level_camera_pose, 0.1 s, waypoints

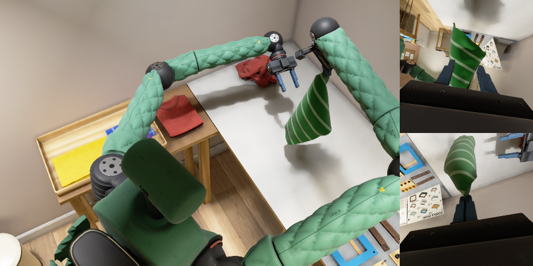R 401 1092 1013, 25 96 9, -33 0 94, 2. L 327 1341 1167, 31 42 -85, 94 1 35, 50. Base. Camera 1620, -3 82 57, 100 4 0
R600773503525596509467500594002 L582835542531542415594501535050 B500500500

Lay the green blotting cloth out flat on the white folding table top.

R600773503522597513451500587000 L582836541531542415594500534050
